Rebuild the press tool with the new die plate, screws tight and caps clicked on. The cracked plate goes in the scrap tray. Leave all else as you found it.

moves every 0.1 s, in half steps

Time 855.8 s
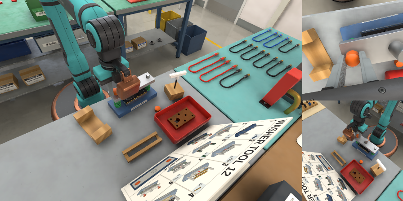C551 R472617350500600499576500565025

R498504501
R498506501
R498508501
hold
R499510503
R499510503
R499512503
hold
R499514503
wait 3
R499512503
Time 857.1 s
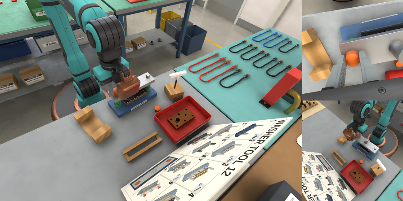C551 R472617350500600499576500565025

R499508503
R499506503
R499502503
R499500503
R499498503
hold
R498496501
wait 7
R499496503500500500514
R498498501500500500513
hold
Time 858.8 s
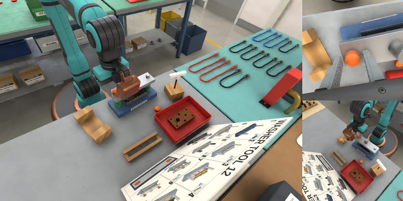C551 R472617350500600499576500565038

hold
hold
hold
R499492503
R499482503
R502470503
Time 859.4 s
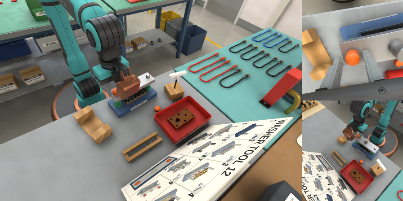C551 R472616350500600499576500565038

R504464502502500499503
R517466502
R531474501502500499496
R554486502
R574494501
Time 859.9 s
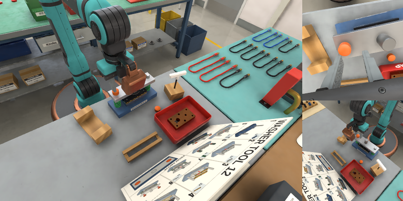C551 R478611350501600500576499565037

R593498502
R602500502
R605500502
R607502501
R604504501
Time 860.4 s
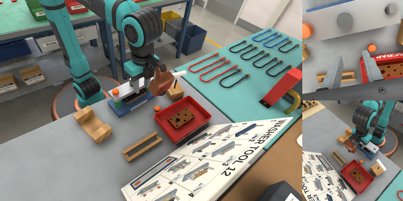C551 R499611350500600500576500565037

R599512501
R579532501
R558554501
R538568502
R523570501
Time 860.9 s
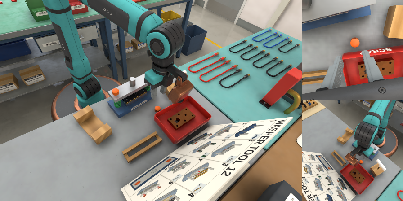C551 R513619350500600500576500565037

R513566502
R505562501
R501556502
R498552501
R498542501
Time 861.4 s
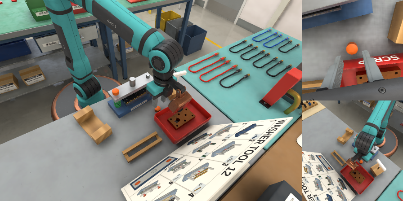C551 R515633350500600500576499565037

R497530502
R498514501
hold
R498500501
hold
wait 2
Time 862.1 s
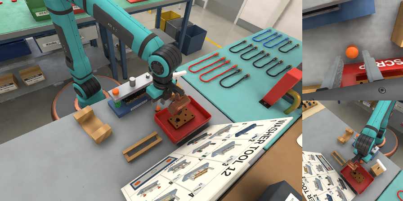C551 R515636350501600500576499565037

R497498499500500500503
R496502500
R496506500498500501495
R497510502
R497512502
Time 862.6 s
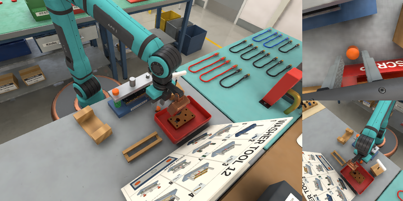C551 R515638350500600500576500565035

R497512502
R497512502
R498512501
R498512501
R498514501
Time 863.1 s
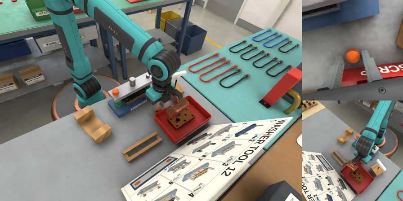C551 R515641350500600500576500565035

R498514501
R498514501
R498512501
hold
hold
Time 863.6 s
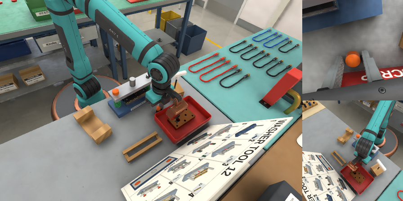C551 R515644350500600500576500565035

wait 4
R497498499
hold
hold
R498498501500500500465
hold
hold
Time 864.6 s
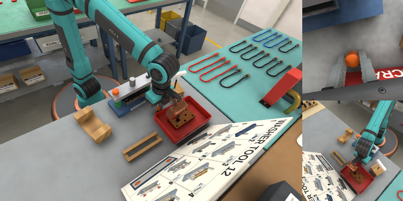C551 R515644350500600500576500565025

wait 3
R497492499
R497488499
R497480499
R498476501
R498474501
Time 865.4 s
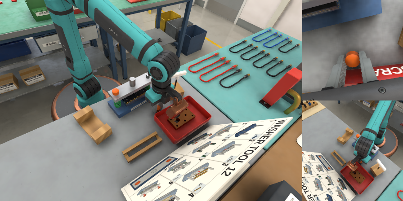C551 R515642350500600500576500565025

R498472501
R497472502
R497472502
R498472501
R498472501
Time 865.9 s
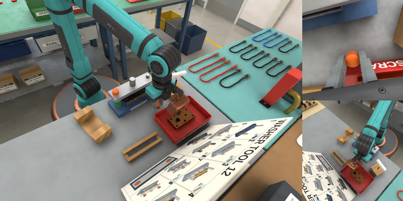C551 R514636350500600500576500565025

R498472501
R497470502
R497464502
R497458502
R497450502
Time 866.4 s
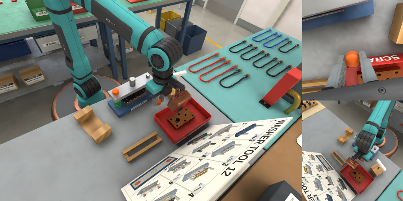C551 R514630350500600500576500565025

R498444504
R498436504
R496430505
R495426507
R493430511
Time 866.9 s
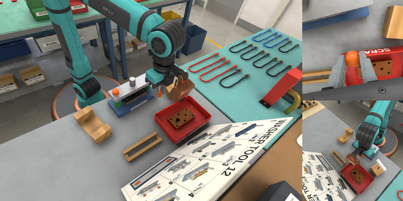C551 R514617351500600500576500565025

R485446530
R475464549
R469480566
R465488573
R466494570502500499500
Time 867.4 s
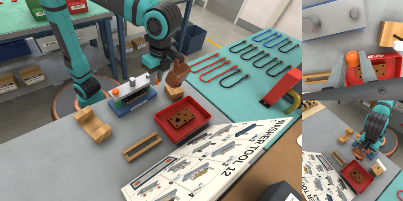C551 R510610361500600499576501565025

R468496564
R471496558
R476498551
R480502541
R484508532
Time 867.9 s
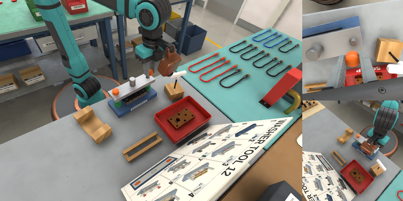C551 R504610372500600500576500565025

R488514523
R491518517
R494518510
R497514506
R498508504
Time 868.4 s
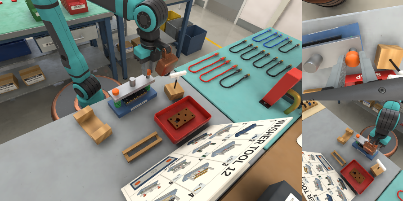C551 R503613375500600500576500565025

R498504504
hold
hold
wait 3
R500500500
hold
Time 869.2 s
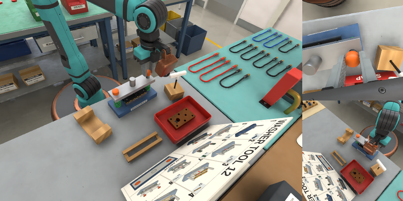C551 R502614376500600500576500565025

R498502501
R498504501
hold
R498504501
R498504501
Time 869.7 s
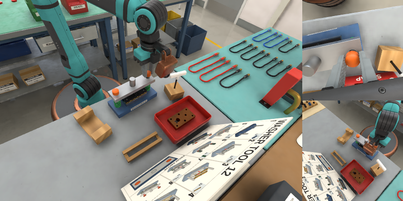C551 R503615376500600500576500565025

R498504501
R499504503
R499504503
R499504503
R498504501
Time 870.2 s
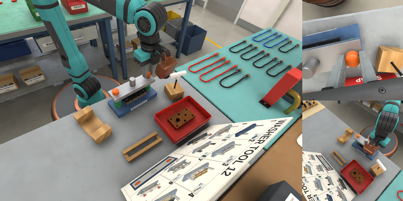C551 R503617376500600500576500565025

R498504501
R497504499
R498504501
R498504501
R498504501
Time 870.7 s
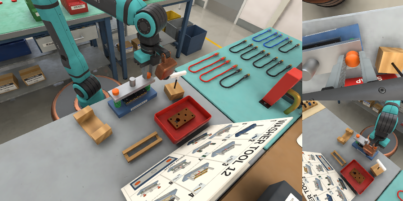C551 R503618376500600500576500565025

R498504501
hold
R498498501
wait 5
R498500501
hold
R498502501
R498504501
R498506501
hold
R498508501
R498510501
hold
R498510501
R498512501
R498514501
hold
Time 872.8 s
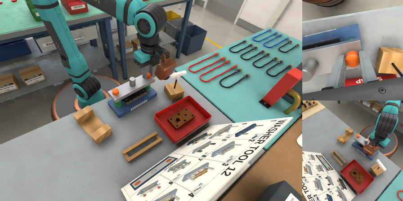C551 R503618376501600500576500565025

hold
hold
R497510499
R497508499
R498506501
R498502501
R498500501
R498498501
hold
R498496501
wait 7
R498496501500502500519
R498498501
hold
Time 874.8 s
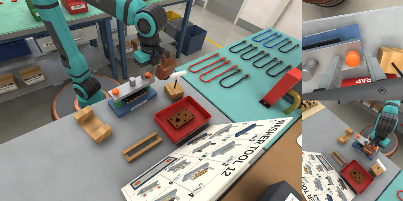C551 R503618376500600500577500564044

hold
hold
hold
R498492501499500498506
R498484501
R498470501
